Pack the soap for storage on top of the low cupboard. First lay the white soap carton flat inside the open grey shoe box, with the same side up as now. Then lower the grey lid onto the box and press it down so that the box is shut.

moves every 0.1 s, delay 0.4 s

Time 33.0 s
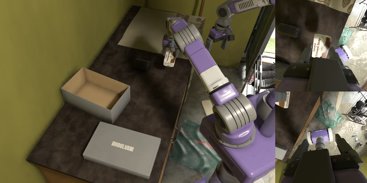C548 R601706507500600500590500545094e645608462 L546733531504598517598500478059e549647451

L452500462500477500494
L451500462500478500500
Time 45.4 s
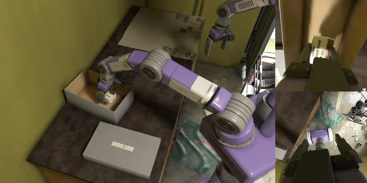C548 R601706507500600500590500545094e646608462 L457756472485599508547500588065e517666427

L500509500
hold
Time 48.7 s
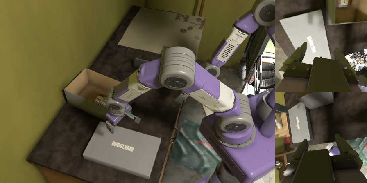C548 R543731443438578491529533590094e618619457 L483732410500597523569483571094e529620380

R472520463502491510500 L519519459503506498500
R477523466502494507500 L512534474
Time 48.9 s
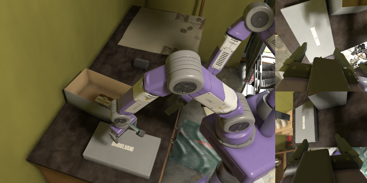C548 R535734434433573487518534592094e611625455 L489732398503597526572480566094e533618373

R483525471501497504500 L505544488500501499500
R489524478 L502542496
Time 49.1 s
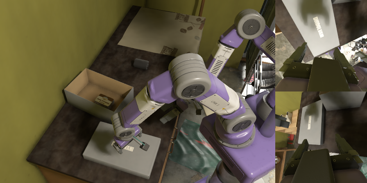C548 R528738425428567482508533594094e604631453 L494733386507596528575477561094e535617369

R494519484500499500500 L500531499
R498510492 L500516500
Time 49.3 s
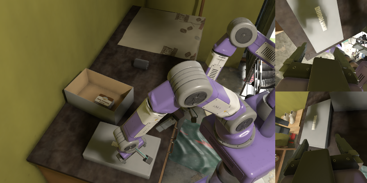C548 R522743416424562478499532595094e595641447 L499740377509595530577474558094e533621362

hold
hold
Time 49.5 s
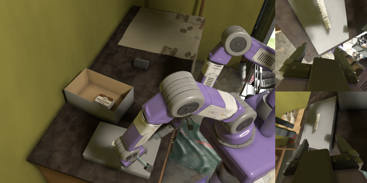C548 R519747411424561478498532595094e593644445 L499748376510595530577474558094e530625360

hold
R499506500 L500505500
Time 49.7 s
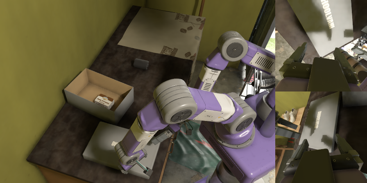C548 R518751408424561477497532595094e590648442 L499754376510595530577474558094e527630359

R499512499 L500512500
R499518499 L501519501
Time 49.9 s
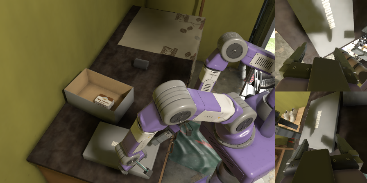C548 R518751408424561477497532595094e590648441 L499754376510595529577474558094e526631358

R499521499 L501521501
R499520498 L501519502
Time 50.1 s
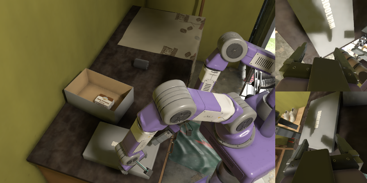C548 R518751408424561477497532595094e590648441 L499754376510595529577474558094e526631358

R499515497 L501514502
R498509496 L503509504
